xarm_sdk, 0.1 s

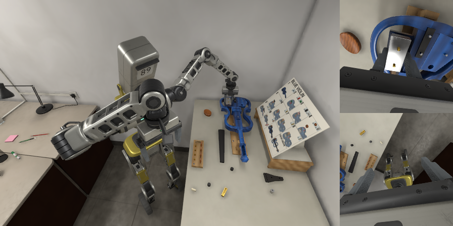R 397 -73 495, 0 0 -100, 0 -100 0, 110. L 60 687 108, 1 0 -100, 70 71 0, 38. Base. Camera 704 -205 931, -65 37 -66, 56 83 -9
right.set_servo_cartesian([396.7, -73.3, 494.8, -180.0, 0.0, 0.0])
right.set_gripper_position(850)
left.set_servo_cartesian([59.7, 687.0, 108.0, 179.9, 0.5, 135.6])
left.set_gripper_position(294)
base.move(0.0, 0.0, 0.0)

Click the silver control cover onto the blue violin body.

right.set_servo_cartesian([396.7, -73.1, 494.8, -180.0, 0.0, 0.0])
left.set_servo_cartesian([60.3, 688.0, 102.7, 180.2, 0.5, 135.5])
left.set_gripper_position(218)
